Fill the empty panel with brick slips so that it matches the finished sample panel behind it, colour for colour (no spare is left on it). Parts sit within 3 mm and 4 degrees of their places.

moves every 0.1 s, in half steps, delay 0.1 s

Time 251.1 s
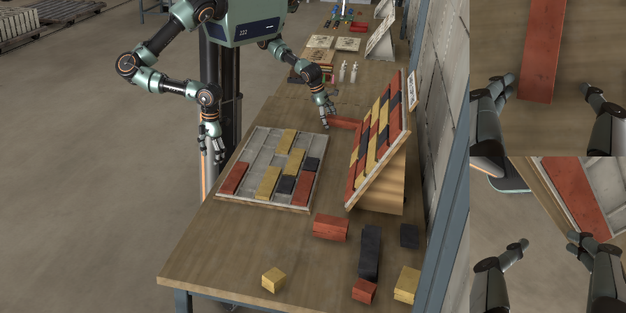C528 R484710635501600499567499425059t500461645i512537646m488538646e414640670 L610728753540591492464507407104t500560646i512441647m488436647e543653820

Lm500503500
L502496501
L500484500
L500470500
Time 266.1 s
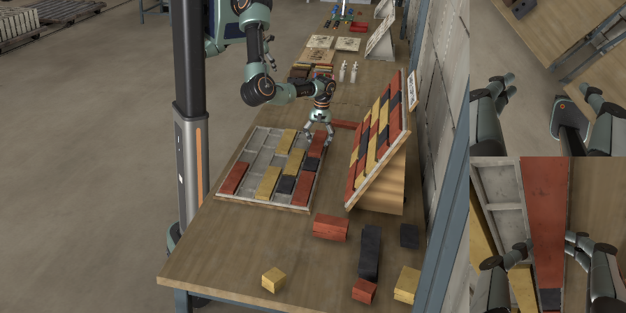C528 R588723692501600499596499473044t500471645i512531646m488531647e524651646 L545697853531591527553507415102t500560646i512441647m488441647e456669814

hold
R496498502
R492500505500498500500
R493502503
R496502502
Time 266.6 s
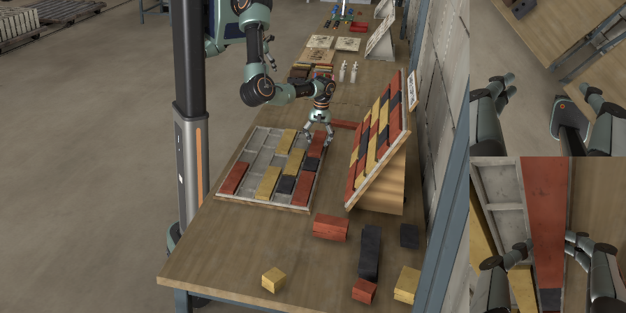C528 R587723692501600499597499474044t500471645i512531646m488531647e524652647 L545697852531591527553507415102t500560646i512441647m488441647e456669814

R499502502
R499502502
hold
hold
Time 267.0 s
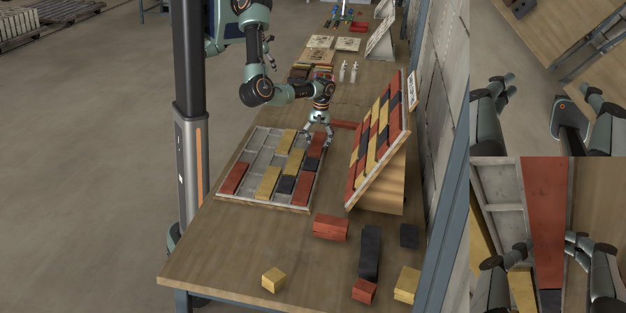C528 R587724693501600499597499474044t500471645i512531646m488531646e523653648 L545697853531591527553507415102t500560646i512441647m488441647e456669814

R497496501
hold
hold
hold
R500498500t500517495i500486497m500485496
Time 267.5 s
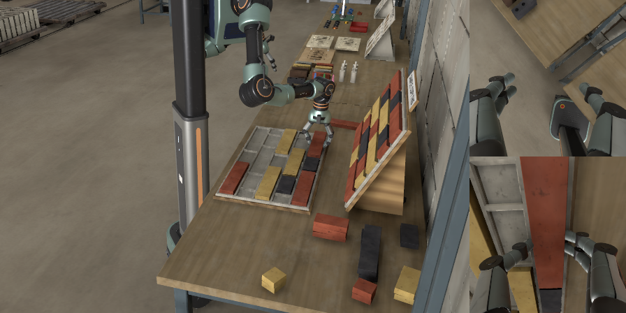C528 R587724693501600499597499474044t500471645i512531646m488531646e523653648 L545697852531591527553507415102t500560646i512441647m488441647e456669814

Rt500503500i500498500m500497500
Rt500499500i500501500m500501500
R497498501t500498500i500503500m500503500
Rt500498499i500504500m500504500
Rt500494500i500506500m500507500
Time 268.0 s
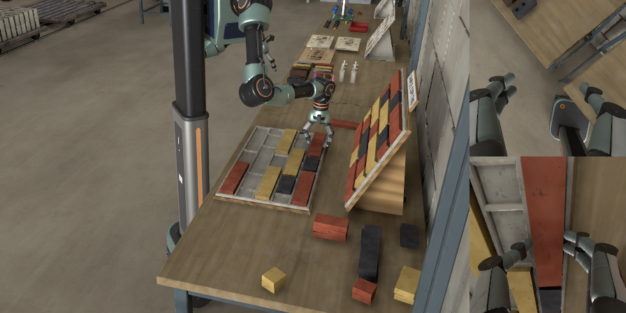C528 R587724693501600499597499474047t500468645i512532646m488532647e523653648 L545697853531591527553507415102t500560646i512441647m488441647e456669814

Rt500491500i500506500m500507500
Rt500493500
Rt500496500
Rm500501500
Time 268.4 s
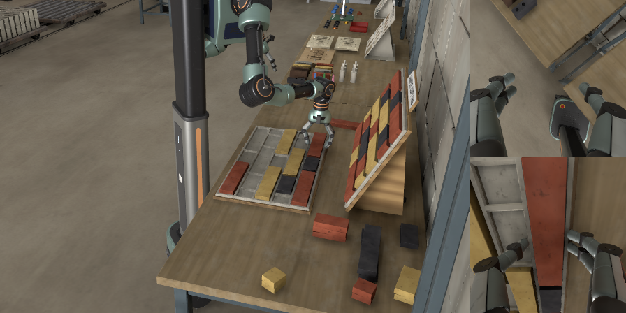C528 R587724693501600499597499474062t500460645i512539646m488539647e523653648 L545697853531591527553507415102t500560646i512441647m488441647e456669814

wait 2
R497490501t500499500i500501500m500501500
R497482501
R498472503
R501466510
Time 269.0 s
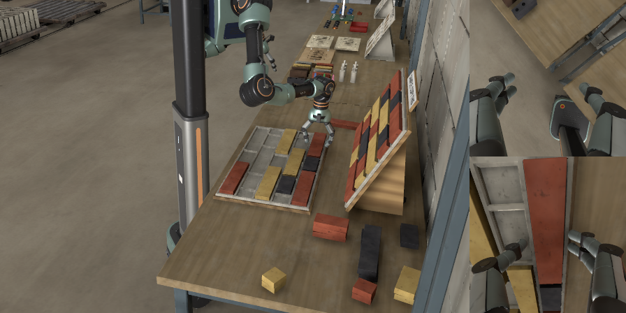C528 R587723693501600499597499475065t500458645i512540646m488541647e523652647 L545697853531591527553507415102t500560646i512441647m488441647e456669814

R508468526500492500500
R515474540500484500500
R519484554500476500500
R520492559500472500500
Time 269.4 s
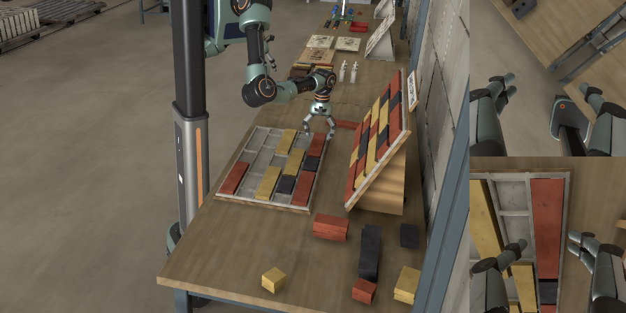C528 R589717697501600499598499480065t500458645i512540646m488541647e525654650 L545697852531591527553507415102t500560646i512441647m488441647e456669814

R520496559500468500500
R521498557500466500500
R520498555500466500500
R522498556500466500500
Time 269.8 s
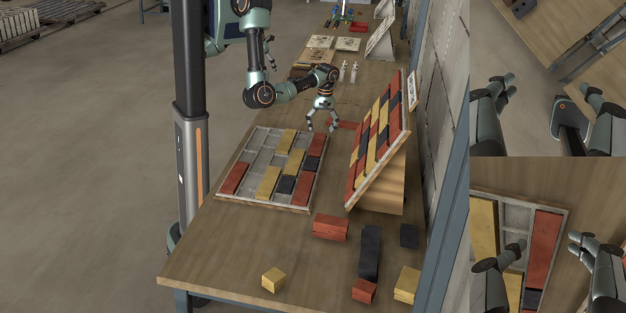C528 R593716709501600500600499502065t500458645i512540646m488541646e526665669 L545697853531591527553507415102t500560646i512441647m488441647e456669814

R520498555501464498500
R522498556499462497500
R525498555498462499500
R529498553500462500500
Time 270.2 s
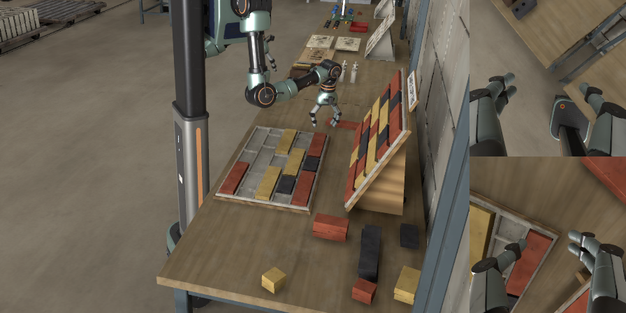C528 R598716721501600500596499528065t500458645i512540646m488541646e529670686 L545697853531591527553507415102t500560646i512441647m488441647e456669814

R533498550500462500500
R537498546500464500500
R541498544500464500500
R545496542501462498500
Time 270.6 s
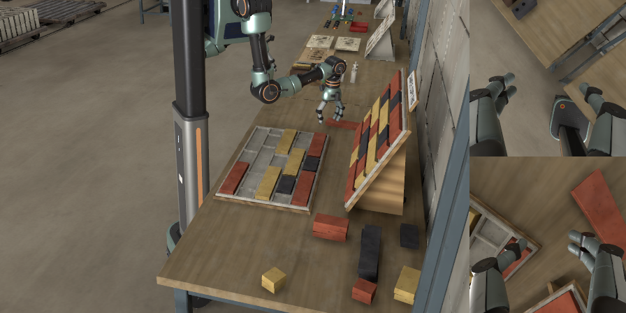C528 R605716731501600500585500552065t500458645i512540646m488541646e535670700 L545697853531591527553507415102t500560646i512441647m488441647e456669814

R548496536501462498500
R548498532501466498500
R549500530500466500500
R546500528500466500500
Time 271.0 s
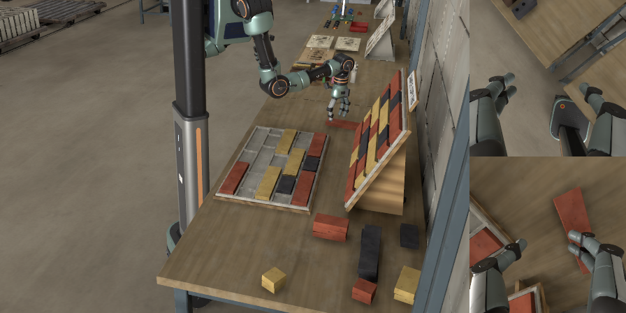C528 R615716739501600500568499573065t500458645i512540646m488541646e544668708 L545697853531591527553507415102t500560646i512441647m488441647e456669814

R546498528501468498500
R549498528501470498500
R545502523501474498500
R535506516500478500500
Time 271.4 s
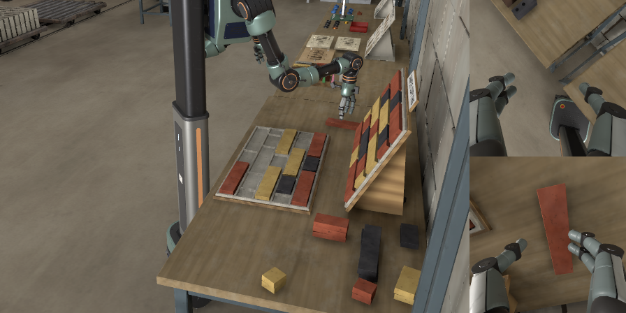C528 R626716745501600501549499587065t500458645i512540646m488541646e554663714 L545697853531591527553507415102t500560646i512441647m488441647e456669814

R521510508
R506512501501496498500
R499510497
hold
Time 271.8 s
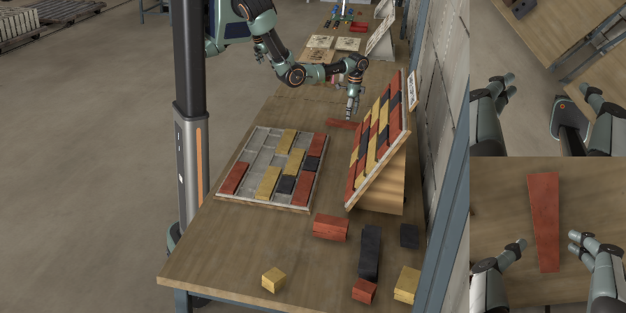C528 R631718748501600501540499592065t500458645i512540646m488541646e559660716 L545697853531591527553507415102t500560646i512441647m488441647e456669814

hold
hold
R499506497
R502516497
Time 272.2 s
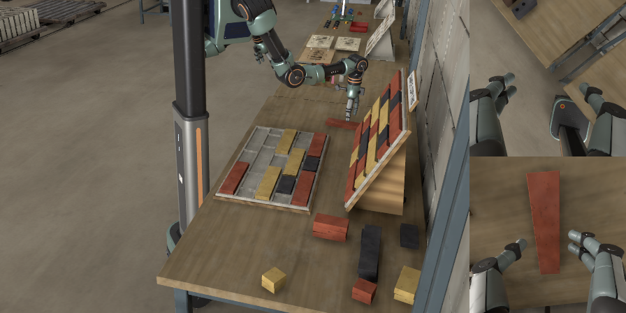C528 R631719748501600501540499592065t500458645i512540646m488541646e559660716 L545697853531591527553507415102t500560646i512441647m488441647e456669814

R503524495500498500500
R503526495
R500528496
R498526499
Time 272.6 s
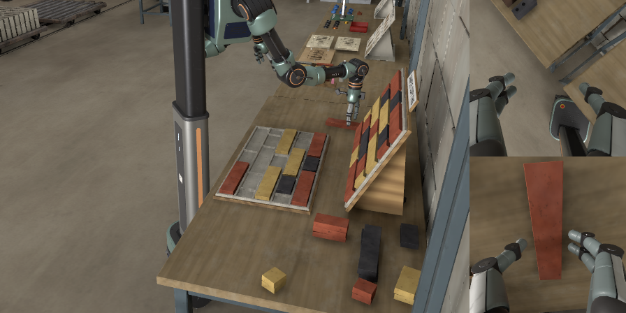C528 R632725747501600501539499592065t500458645i512540646m488541646e560660716 L545697853531591527553507415102t500560646i512441647m488441647e456669814

R497518501
R498510499
hold
R498500499
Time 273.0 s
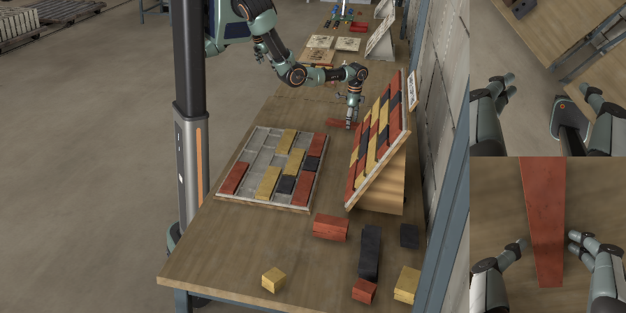C528 R632728747501600501539499592065t500458645i512540646m488541646e560660716 L545697853531591527553507415102t500560646i512441647m488441647e456669814

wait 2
R498498499t500504500i500496500m500496500
Rt500512500i500488500m500488500
Rm500488500
Rt500507500i500493500m500493500
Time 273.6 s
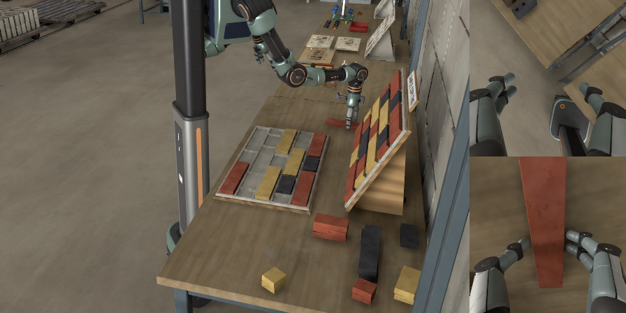C528 R632729747501600501539499592053t500465645i512534646m488535647e560660716 L545697853531591527553507415102t500560646i512441647m488441647e456669814

Rt500506499i500495499m500495499
Rt500516496i500487497m500488497
Rt500527491i500479494m500479494
Rt500527490i500478494m500479494
Rt500529489i500476493m500477493
Rt500528490
Rm500476493
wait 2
R498490499
R499482497
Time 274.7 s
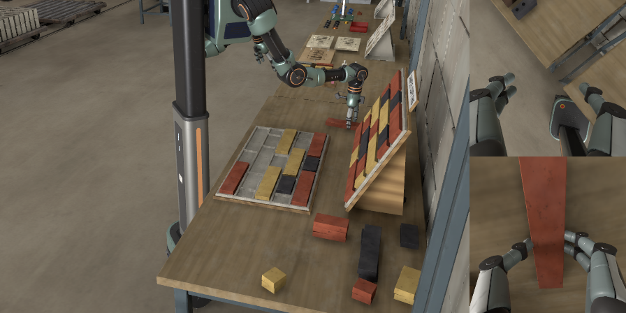C528 R632729747501600501539499592044t500470645i512531646m488531646e560660716 L545697853531591527553507415102t500560646i512441647m488441647e456669814

R499470497
R497462498
R489452498
R482450496500502500500
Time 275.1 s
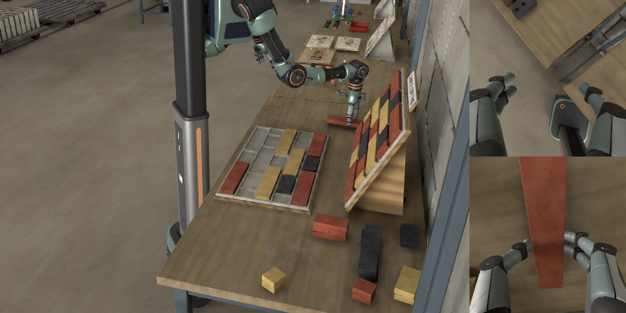C528 R632724746501600501539499592044t500470645i512531646m488531646e559660715 L545697853531591527553507415102t500560646i512441647m488441647e456669814

R471458489500510500500
R460474485500520500500
R450486481500528500500
R449492480500530500500
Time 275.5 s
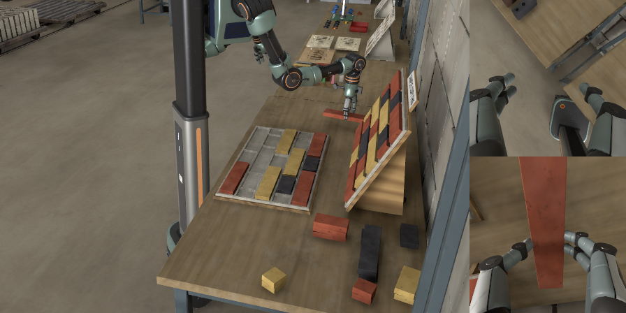C528 R627717745501600501546499589044t500470645i512531646m488531646e554663713 L545697853531591527553507415102t500560646i512441647m488441647e456669814

R447498479499532502500
R448498482499532502500
R449498483500534500500
R449496480500536500500
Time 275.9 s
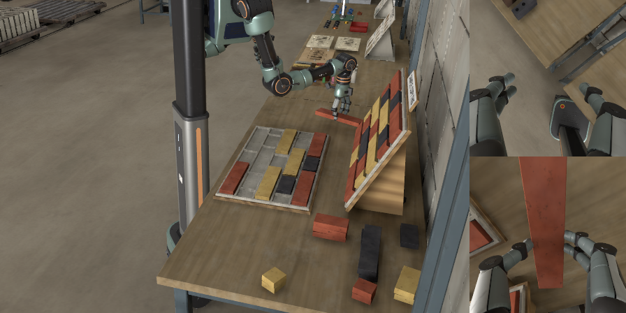C528 R616716741501600500564499576044t500470645i512531646m488531646e544667710 L545697853531591527553507415102t500560646i512441647m488441647e456669814

R449496480500536500500
R449496480500536500500
R450496479500536500500
R448496478500536500500
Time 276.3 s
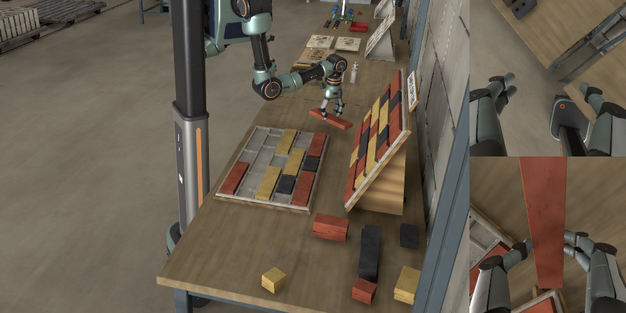C528 R606716737502600500582499557044t500470645i512531646m488531646e534670706 L545697853531591527553507415102t500560646i512441647m488441647e456669814

R449496476500536500500
R449498476499538502500
R450498474499538502500
R450496474500536500500
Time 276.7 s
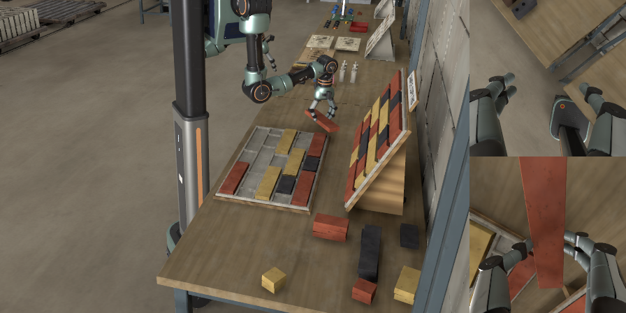C528 R596716733501600500594499533044t500470645i512531646m488531646e524671702 L545697853531591527553507415102t500560646i512441647m488441647e456669814

R449496476500536500500
R451496477500534500500
R449496476500534500500
R449496476500532500500
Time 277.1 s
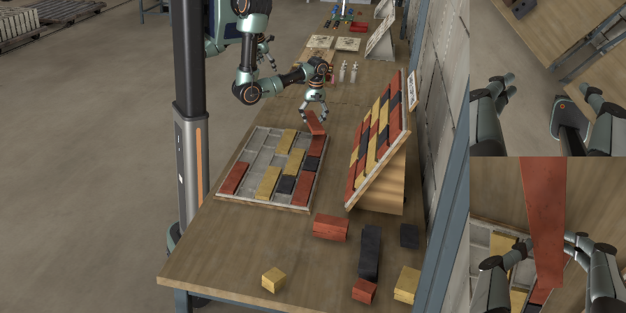C528 R585716728501600499600499508044t500470645i512531646m488531646e514671697 L545697853531591527553507415102t500560646i512441647m488441647e456669814

R454496479500532500500
R459496482500530500500
R473496486500528500500
R480498490500526500500
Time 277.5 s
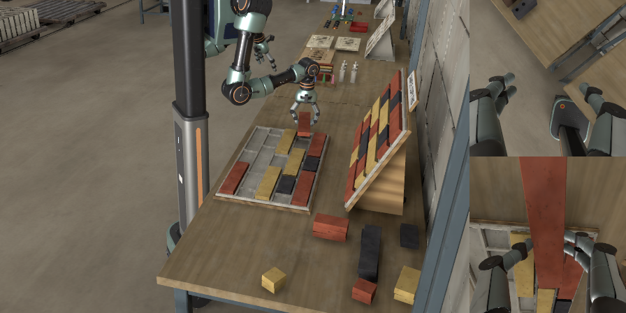C528 R576716724501600499599498485044t500470645i512531646m488531646e505669692 L545697853531591527553507415102t500560646i512441647m488441647e456669814

R491498495500516500500
hold
R498496499
hold
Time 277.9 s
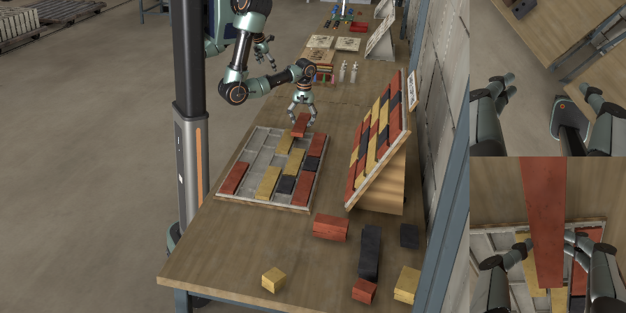C528 R574716723501600499596498472044t500470645i512531646m488531646e503668691 L545697853531591527553507415102t500560646i512441647m488441647e456669814

hold
B492501500
B479502501
B464504501
B452506501
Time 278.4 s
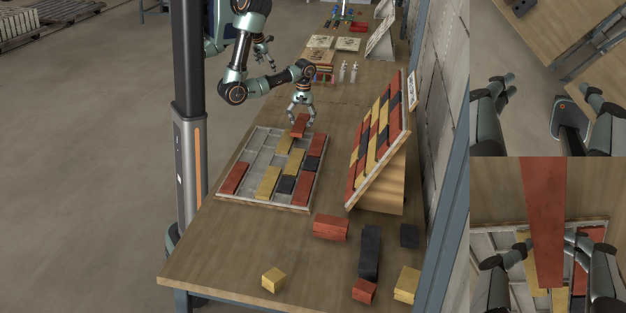C528 R572716722501600499596499473044t500470645i512531646m488531646e499668689 L543697852530591527553508415102t500560646i512441647m488441647e452669813

B444507502
B440507502
B439507502
B444507502
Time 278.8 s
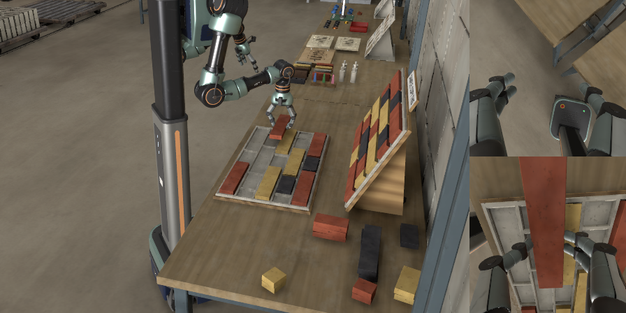C528 R549716715502600499596498473044t500470645i512531646m488531646e478668683 L518697845531591528553507416102t500560646i512441647m488441647e430669806

B452506502
B464504501
B479502500
hold
